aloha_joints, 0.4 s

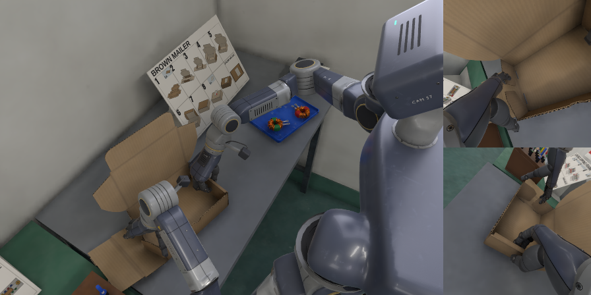R joints 32 71 -92 90 77 -57 -14, 472 -20 42, -2 -10 -99, 34 93 -10, 3, tips 15 37 124, 24 55 123, 5 56 122, -10 43 53, -23 41 51. L joints 35 43 -50 96 25 -105 16, 490 214 69, -30 13 -94, -95 6 31, 96, tips -9 -11 123, 21 -130 106, 4 -129 109, -12 -130 104, -31 -125 84. Torso joints 559. Base. Camera 105 477 922, 35 -56 -75, -88 -47 -6
[0.609, 0.756, -0.872, 1.676, 0.435, -1.839, 0.283, 1.00, -0.009, -0.011, 0.123, 0.021, -0.130, 0.106, 0.004, -0.129, 0.109, -0.012, -0.130, 0.104, -0.031, -0.125, 0.084, 0.552, 1.239, -1.603, 1.563, 1.343, -1.003, -0.236, 0.03, 0.015, 0.037, 0.124, 0.024, 0.055, 0.123, 0.005, 0.056, 0.122, -0.010, 0.043, 0.053, -0.023, 0.041, 0.051, 0.559, 0.000, 0.000, 0.000]

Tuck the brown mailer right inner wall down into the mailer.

[0.610, 0.731, -0.874, 1.696, 0.404, -1.825, 0.322, 1.00, -0.009, -0.011, 0.124, 0.016, -0.131, 0.105, 0.008, -0.127, 0.110, -0.012, -0.130, 0.105, -0.031, -0.125, 0.084, 0.554, 1.237, -1.600, 1.569, 1.334, -1.006, -0.231, 0.00, 0.021, 0.076, 0.102, 0.021, 0.043, 0.117, 0.006, 0.044, 0.116, -0.011, 0.043, 0.056, -0.022, 0.041, 0.051, 0.559, 0.000, 0.000, 0.000]
